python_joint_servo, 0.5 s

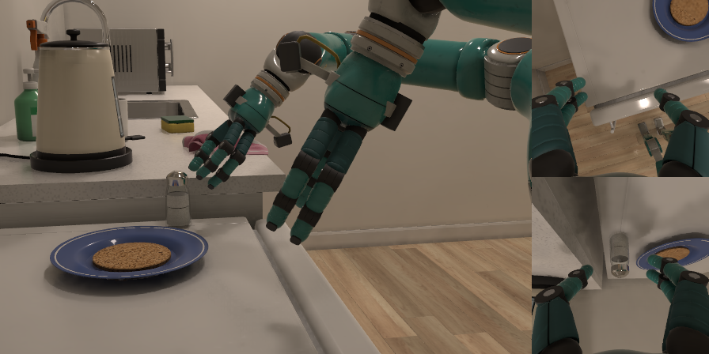R joints 99 78 -63 115 -120 67 150, 624 -212 89, 66 9 -74, -14 99 0, 76, tips 0 -48 146, 12 45 147, -12 45 147. L joints 106 75 -57 113 -98 84 -47, 567 189 136, 44 -10 -89, -34 -94 -6, 95, tips 0 57 145, 12 -55 146, -12 -56 147. Torso joints 383. Camera 695 717 286, -18 -96 -22, -98 18 0
right.servo_j([1.724, 1.356, -1.106, 2.005, -2.096, 1.165, 2.615])
right.gripper.move(0.076)
right.move_thumb(0.000, -0.048, 0.146)
right.move_index(0.012, 0.045, 0.147)
right.move_middle(-0.012, 0.045, 0.147)
left.servo_j([1.858, 1.312, -1.002, 1.967, -1.713, 1.460, -0.827])
left.gripper.move(0.095)
left.move_thumb(0.000, 0.057, 0.145)
left.move_index(0.012, -0.055, 0.146)
left.move_middle(-0.012, -0.056, 0.147)
torso.move(0.383)

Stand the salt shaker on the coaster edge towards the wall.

right.servo_j([1.734, 1.302, -1.154, 1.944, -2.147, 1.158, 2.659])
right.gripper.move(0.063)
right.move_thumb(0.000, -0.040, 0.146)
right.move_index(0.012, 0.038, 0.146)
right.move_middle(-0.012, 0.038, 0.146)
left.servo_j([1.862, 1.313, -1.000, 1.966, -1.711, 1.462, -0.827])
left.move_thumb(0.000, 0.057, 0.146)
left.move_index(0.012, -0.056, 0.146)
torso.move(0.382)
